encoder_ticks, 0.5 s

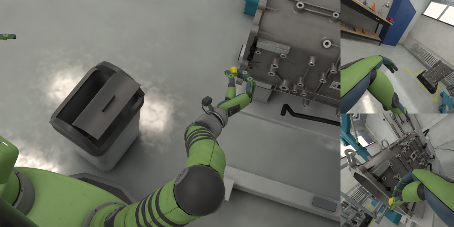R joints 23 5 8 144 12 -54 50, 586 -381 908, 89 27 -35, 30 -95 4, 18, tips 15 23 147, 23 56 144, 6 56 144. L joints 16 15 -14 142 -11 -52 61, 571 405 806, 79 -39 -47, -43 -90 2, 118, tips 15 27 141, 23 -110 144, 6 -110 144. Torso joints 280. Camera -130 -413 2358, 35 11 -93, 31 -95 0
2312,2109,2138,3691,2188,1438,2611,18,15,23,147,23,56,144,6,56,144,2231,2224,1887,3669,1919,1458,2741,118,15,27,141,23,-110,144,6,-110,144,280

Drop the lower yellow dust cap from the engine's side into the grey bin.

2283,2090,2153,3678,2133,1650,2478,3,16,38,147,21,45,140,6,49,141,2230,2224,1887,3668,1919,1458,2741,118,15,27,141,23,-110,144,6,-110,144,280
